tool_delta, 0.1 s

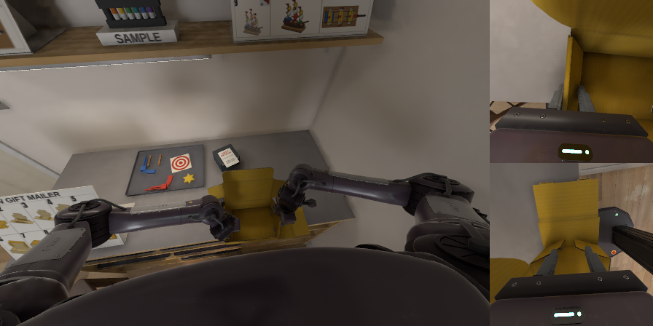R 155 704 220, 1 100 0, 11 0 -99, 53. L -76 745 192, -2 97 26, 99 0 10, 26. Base. Head -9 54. Camera 1587, 0 81 58, 100 0 0

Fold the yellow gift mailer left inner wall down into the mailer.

R500502504500500500501 L497500506500500500498 B500500500
